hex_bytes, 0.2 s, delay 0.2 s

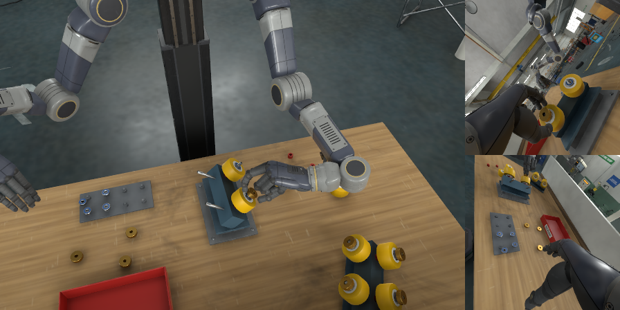R -515 717 506, 0 100 0, 86 0 -51, 96, tips 15 -12 123, 21 106 124, 4 106 125, -13 107 122, -28 104 102. L 53 743 515, -69 70 -18, 72 64 -26, 37, tips 15 -21 124, 24 -73 125, 6 -73 125, -10 -41 65, -21 -39 57. Base. Camera 870, 0 76 65, 100 0 0

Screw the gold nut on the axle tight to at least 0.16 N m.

8008008008008008000008008008008008008008008008008008008008008008008027F98007FA7E83919C0800800800800800800800800800800800800800800800800800800
